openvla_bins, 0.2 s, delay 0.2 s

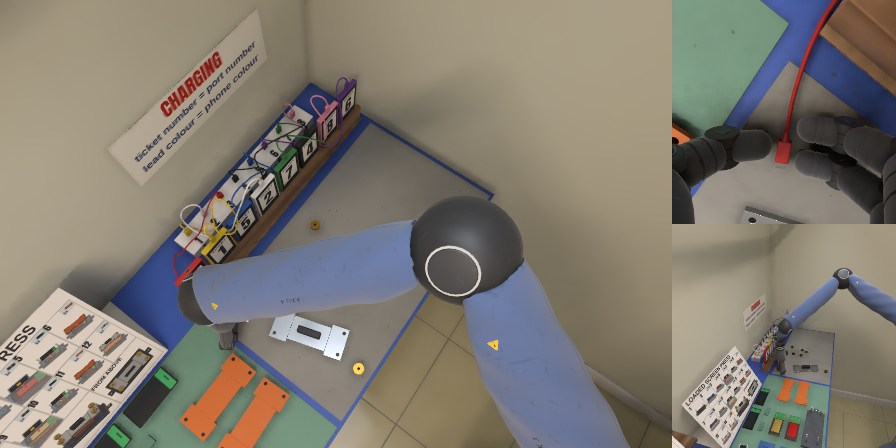R -236 224 1038, -1 42 91, 6 -91 42, 18, tips 0 -21 158, 15 19 160, -15 20 160. Base. Camera 1880, 1 -35 -94

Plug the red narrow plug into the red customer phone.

128 128 128 128 128 128 22 128 131 128 128 125 127 128 125 128 128 128 128
